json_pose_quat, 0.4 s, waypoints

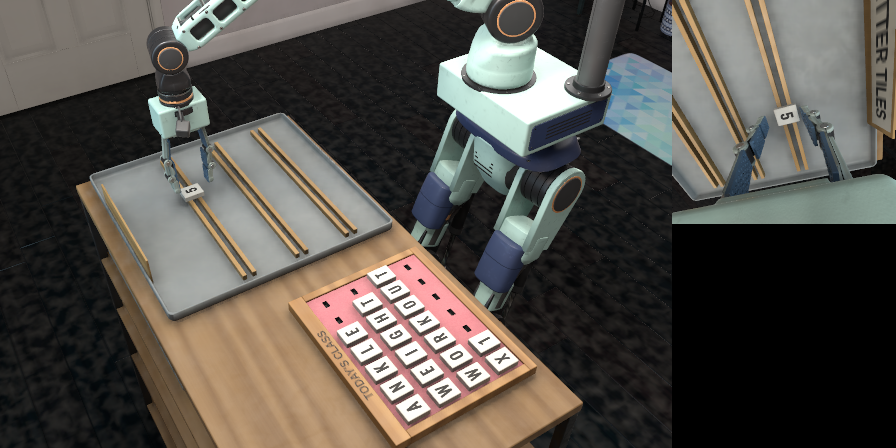R 630 -211 67, -1 1 -100, 100 -1 -1, 58. Base. Camera 976 943 957, -38 -65 -66, -85 52 -1
{"arm": {"position": [0.630, -0.211, 0.067], "rotation": [0.004, -0.709, -0.705, 0.000], "gripper": 0.058}, "base": [0.000, 0.000, 0.000]}

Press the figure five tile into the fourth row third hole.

{"arm": {"position": [0.633, -0.217, 0.062], "rotation": [0.000, -0.706, -0.708, -0.001]}}
